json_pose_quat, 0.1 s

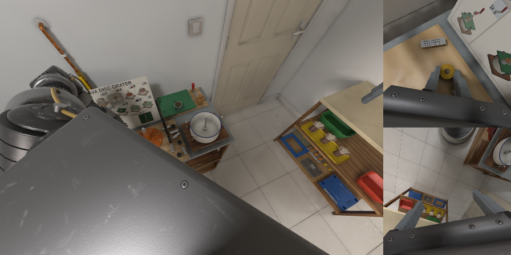R 577 -290 537, 0 0 -100, 0 100 0, 110. L 162 621 25, -7 52 -85, 99 14 0, 31. Base. Head 32 59. Camera 107 36 814, 43 27 -86, 53 -85 0
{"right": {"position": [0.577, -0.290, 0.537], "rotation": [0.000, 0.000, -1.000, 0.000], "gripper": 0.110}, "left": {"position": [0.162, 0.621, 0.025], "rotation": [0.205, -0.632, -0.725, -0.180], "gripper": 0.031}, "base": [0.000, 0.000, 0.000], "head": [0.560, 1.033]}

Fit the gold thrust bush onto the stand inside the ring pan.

{"left": {"position": [0.162, 0.622, 0.042], "gripper": 0.024}, "head": [0.558, 1.033]}
